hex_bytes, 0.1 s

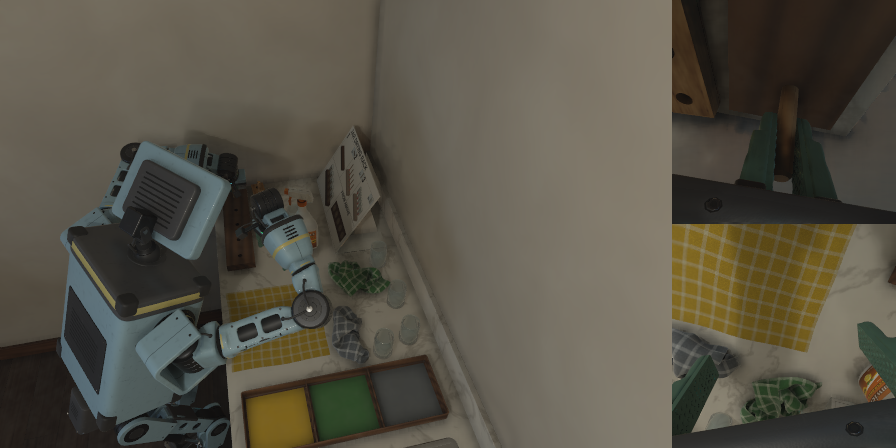R -177 1128 984, 0 100 0, -66 0 75, 110. L -397 1325 1502, -8 90 42, -98 0 -19, 13. Base. Camera 1396, 1 71 70, 100 -1 0

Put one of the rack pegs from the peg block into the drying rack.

800800800800800800000812800823800800800FFF800800800
